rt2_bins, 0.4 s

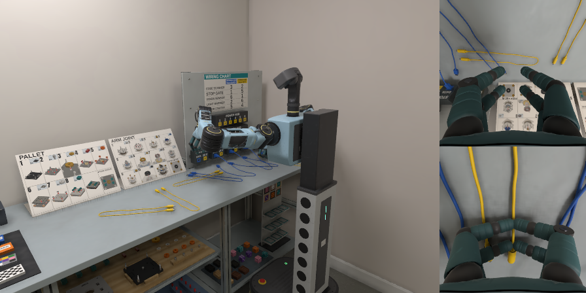R 470 -309 -1, -3 0 -100, -6 100 0, 0, tips 19 -5 110, 19 7 111, -19 8 108, -19 -8 108. L 424 341 206, 27 0 -96, 0 100 0, 24, tips 19 20 131, 19 -20 131, -19 -20 131, -19 20 131. Base. Camera -796 1302 626, 71 -65 -25, -68 -73 -2

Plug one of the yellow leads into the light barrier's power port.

0 145 126 171 129 124 123 255 128 127 128 128 129 128 128 128 129 128 128 129 128 128 128 128 128 128 200 128 128 128 128 128 128 128 128 128 128 128 128 128 128 128
